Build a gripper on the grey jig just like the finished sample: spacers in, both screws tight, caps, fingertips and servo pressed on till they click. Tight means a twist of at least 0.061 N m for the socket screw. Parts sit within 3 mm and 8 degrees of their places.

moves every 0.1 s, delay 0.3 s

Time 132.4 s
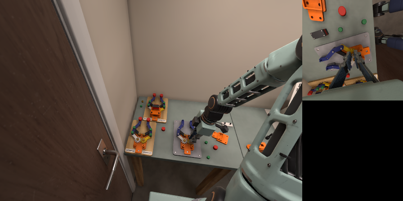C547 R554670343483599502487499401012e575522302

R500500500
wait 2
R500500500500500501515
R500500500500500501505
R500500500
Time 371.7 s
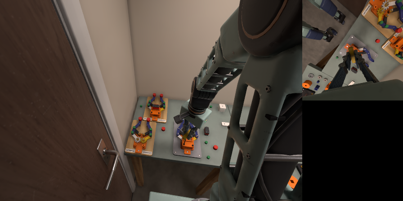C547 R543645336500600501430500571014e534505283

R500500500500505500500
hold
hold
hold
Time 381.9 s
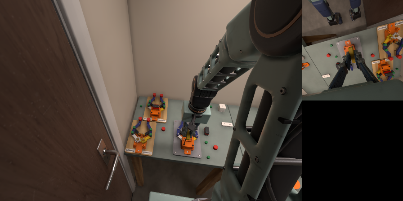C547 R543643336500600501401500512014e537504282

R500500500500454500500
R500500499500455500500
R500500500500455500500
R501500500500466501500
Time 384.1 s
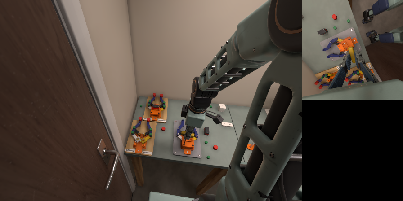C547 R543645336499600500474500403014e542504283

R500500500
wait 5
R500501500
R500502500
hold
R500502500500502500500
R500502500500505500500
R500502500500507500500
R500502500500508500500
R500502500500508500500
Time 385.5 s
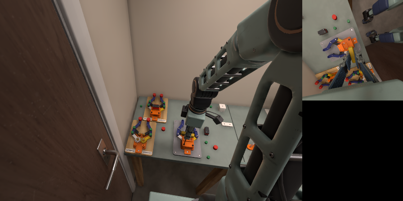C547 R543645336499600500473500404014e542504283

R500501500500508500500
R500501500500509500500
R500502500500509500500
R500502500500508500500
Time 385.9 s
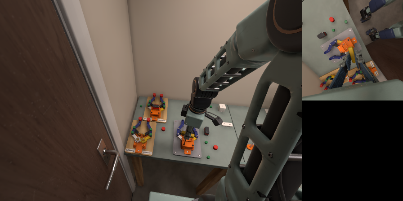C547 R543645336499600500463500407014e542504283

R500502500500508500500
R500501500500508500500
R500502500500508500500
R500502500500509500500
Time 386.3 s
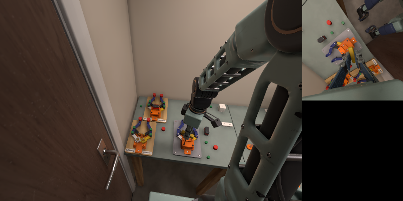C547 R543645336499600500453500412014e541504283

R500501500500509500500
R500502500500508500500
R500502500500508500500
R500501500500508500500
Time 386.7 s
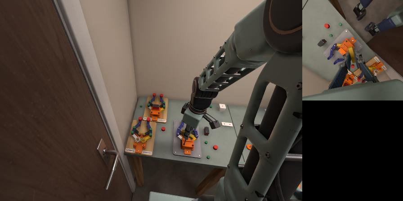C547 R543645336499600500441500419014e541504283

R500502500500508500500
R500502500500508500500
R500501500500508500500
R500502500500508500500
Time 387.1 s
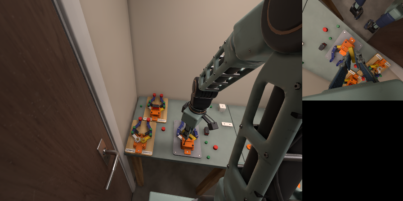C547 R543645336499600500432500427014e540504283

R500502500500508500500
R500502500500508500500
R500501500500508500500
R499501500500508499500
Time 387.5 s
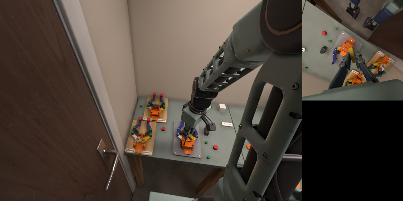C547 R543645336499600500423500436014e540504283

R499502500500509499500
R500502500500508500500
R501502500500508501500
R500501500500508500500
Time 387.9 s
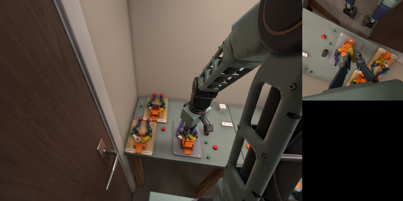C547 R543645336500600500416500446014e539504283

R500502500500509500500
R500502500500508500500
R500501500500508500500
R500501500500508500500
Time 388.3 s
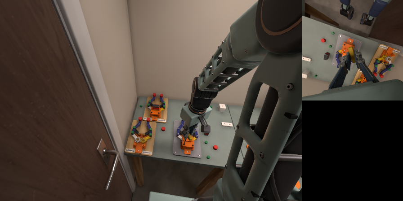C547 R543645336500600500410500456014e538504283

R500502500500508500500
R500502500500509500500
R500502500500508500500
R500501500500508500500
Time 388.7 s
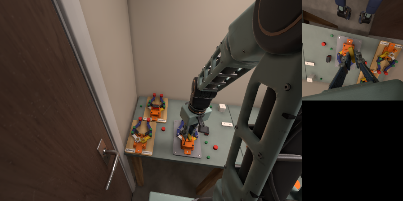C547 R543645336500600500406500466014e538504283

R500502500500508500500
R500502500500508500500
R500501500500508500500
R500501500500508500500
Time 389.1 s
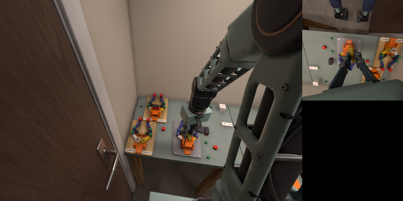C547 R543645336500600500402500478014e538504283

R500502500500508500500
R500502500500508500500
R500502500500508500500
R500502500500509500500
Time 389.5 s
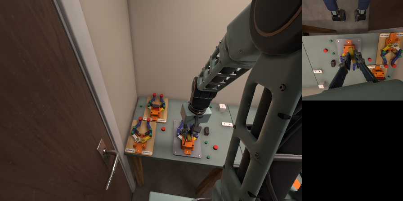C547 R543645336500600500400500491014e537504283

R500501500500509500500
R500501500500508500500
R500502500500508500500
R500502500500508500500
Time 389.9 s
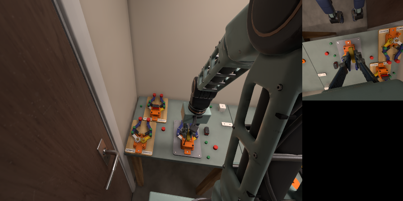C547 R543645336500600500400500504014e537504283

R500502500500508500500
R500502500500508500500
R500501500500508500500
R500502500500508500500
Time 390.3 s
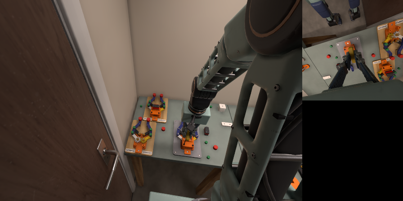C547 R543645336500600500401500515014e536504283

R500502500500508500500
R500502500500508500500
R500501500500508500500
R500501500500508500500
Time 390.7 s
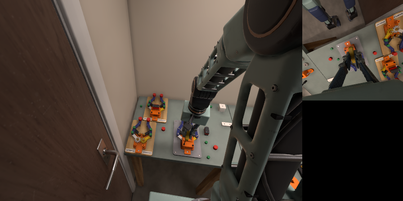C547 R543645336500600500404500526014e535504283

R500502500500508500500
R500502500500508500500
R500502500500509500500
R500502500500507500500
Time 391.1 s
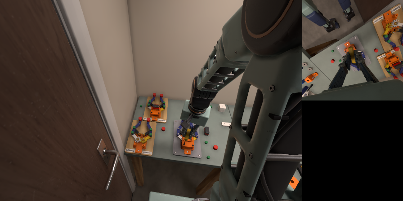C547 R543645336500600500408500539014e535505283

hold
hold
hold
hold
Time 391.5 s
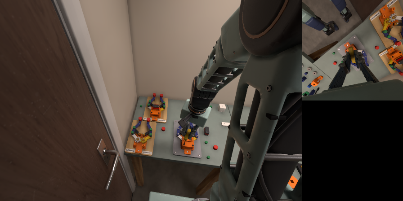C547 R543645336500600500413500550014e534505284

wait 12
R500503500
hold
R500504500500501500500
R500504500500511500500
R500503500500523500500
R499503500500528499500
R499504500500528499500
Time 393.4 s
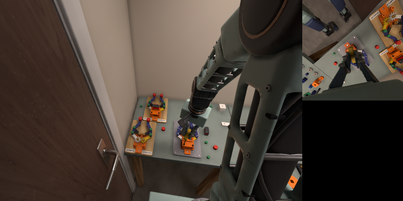C546 R543645336500600501415500553014e534505284

R500504500500528500500
R501503500500529501500
R500503500500529500500
R500503500500529500500
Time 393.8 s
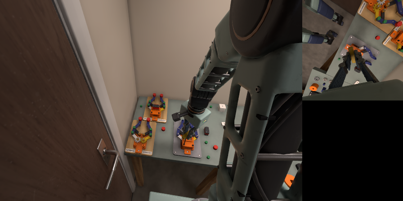C546 R543645336501600500443500582014e532505284

R500503500500528500500
R500504499500528500500
R499503499500528499500
R499503499500529499500
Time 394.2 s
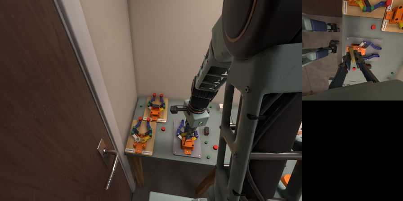C546 R543645336501600500483500599014e530505284

R500504499500529500500
R501504499500529501500
R500503499500529500500
R499503500499528499500
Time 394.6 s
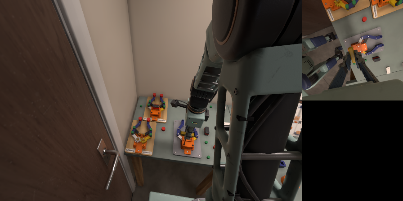C547 R543645336501600500519500598014e528506284

R500504500499529500500
R500503499500529500500
R500503499500529500500
R500504499500528500500
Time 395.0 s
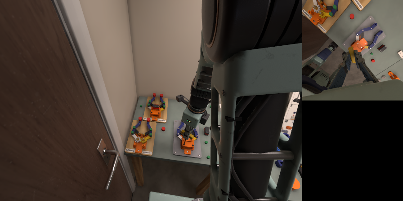C547 R543645336501600500558500581014e525506285

R500504500499528500500
R499503500499528499500
R499503499500529499500
R500503499500529500500
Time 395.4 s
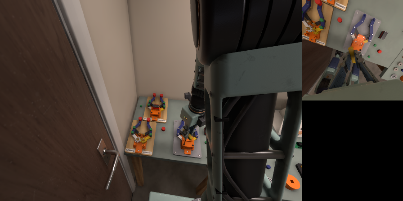C546 R543645336500600500589500545014e522507285

R500504500500529500500
R500503500499529500500
R499503499500528499500
R500503499500526500500
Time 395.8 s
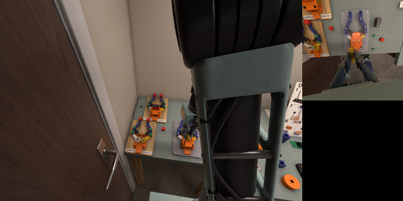C546 R543645336500600499600500509014e518508286

R499499499500515500500
R499498500499502500500
R500499500499496500500
R500500500500496500500
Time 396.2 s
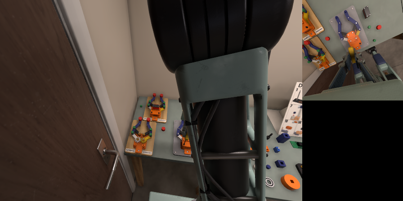C547 R543645336499600500594500465014e514509286

R500499500
R500497500500499500500
R500497500
R500497500
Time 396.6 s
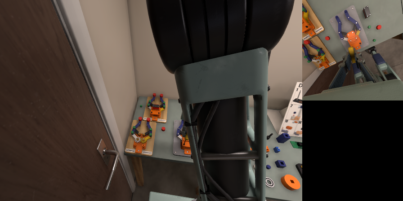C547 R543645336500600499595500469014e514509285

hold
hold
hold
R499501500501500499500
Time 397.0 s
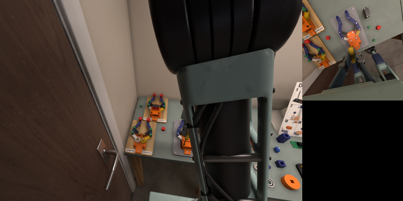C547 R543643336500600499595500469014e514509284

R500501500502500499500e495500497
hold
hold
hold
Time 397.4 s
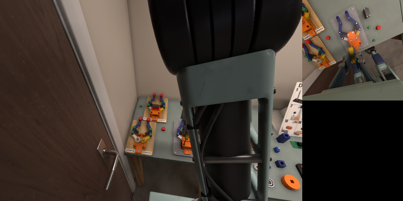C547 R542643336500600500595499469014e514508284

hold
R500501500
hold
R500501500
R500502500
hold
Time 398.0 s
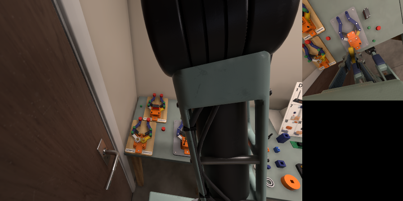C547 R543644336501600501595500469014e513509284

R500501500
R500501500
R500502500
hold
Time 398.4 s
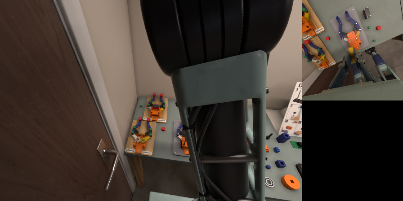C547 R543644336501600500595500469014e513509284

R500501500
R500501500
hold
R500502500
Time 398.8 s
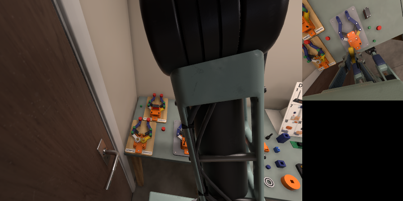C547 R543645336501600500595500469014e513509285

hold
R500501500
R500500500
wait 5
R500499500
R500498501499500500500
R501497501499500501500e496502502
R501498501499500501500
R500499500
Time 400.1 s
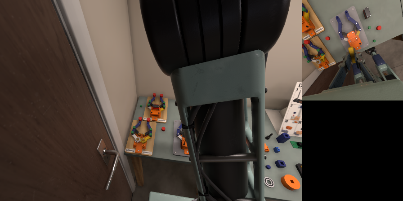C547 R543645335501600500595500469014e513509284

hold
hold
hold
hold
hold
